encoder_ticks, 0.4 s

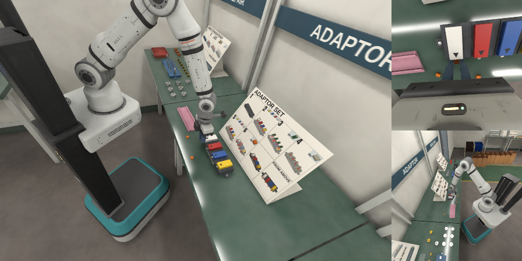R joints 64 42 118 0 20 -29, 259 -413 843, 0 0 -100, -57 -82 0, 15. Torso joints 555. Base. Camera -263 -694 1480, 61 37 -70, 58 -81 7
2780,2521,3391,2047,2278,1715,15,555,0,0,2048

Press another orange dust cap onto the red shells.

2780,2508,3394,2047,2288,1714,27,555,0,0,2048
